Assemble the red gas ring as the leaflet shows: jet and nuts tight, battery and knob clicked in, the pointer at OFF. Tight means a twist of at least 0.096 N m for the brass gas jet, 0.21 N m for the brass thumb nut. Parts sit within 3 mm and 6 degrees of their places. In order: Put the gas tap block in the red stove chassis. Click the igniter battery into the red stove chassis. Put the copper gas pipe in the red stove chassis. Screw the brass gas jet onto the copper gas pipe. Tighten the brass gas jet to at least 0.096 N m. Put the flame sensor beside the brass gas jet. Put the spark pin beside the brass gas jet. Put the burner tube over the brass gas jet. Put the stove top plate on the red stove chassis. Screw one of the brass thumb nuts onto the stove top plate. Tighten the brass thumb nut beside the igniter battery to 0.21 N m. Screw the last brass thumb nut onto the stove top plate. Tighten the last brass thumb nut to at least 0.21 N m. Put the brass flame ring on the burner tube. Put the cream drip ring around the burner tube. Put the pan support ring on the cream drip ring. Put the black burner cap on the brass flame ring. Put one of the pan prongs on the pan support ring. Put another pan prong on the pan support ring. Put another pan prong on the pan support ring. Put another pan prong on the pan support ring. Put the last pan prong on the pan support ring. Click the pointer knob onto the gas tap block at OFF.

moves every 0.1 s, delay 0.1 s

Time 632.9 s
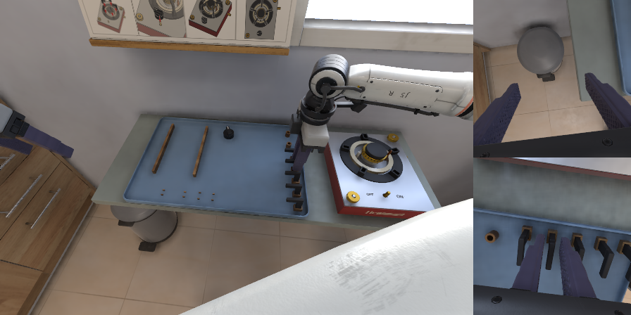C552 R542621337500600500490500401022e609548304 L388598330503595531599500490093e373531236 E480552

R500500500500500500494
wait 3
R500500500500500500494
hold
R500500500500500500497
hold
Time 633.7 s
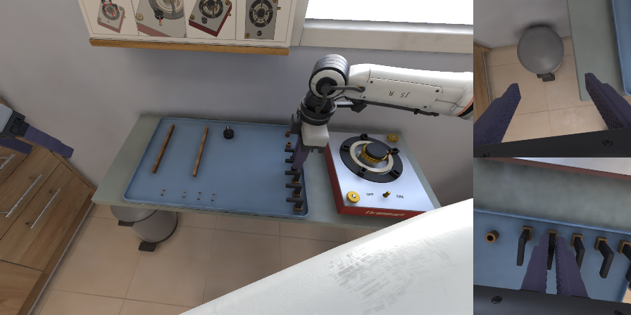C552 R542621337500600500490500401011e609548304 L388598330503595531599500490093e373531236 E480552

R500500500500500500497
hold
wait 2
R500496500
R500492500
R500490500
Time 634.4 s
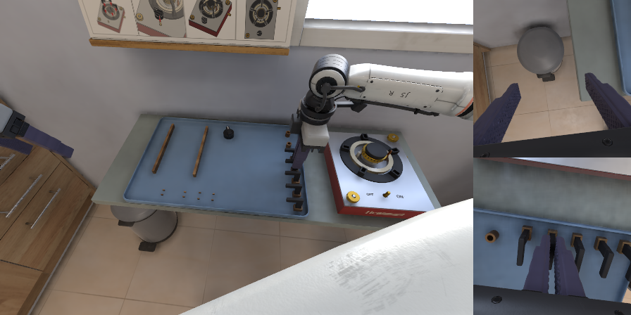C552 R542621337500600500490500401007e609547304 L388598330503595531599500490093e373531236 E480552

R502489500
R512483501500498500500
R523476502500497500500
R528473503500496500500
R528475502500495500500
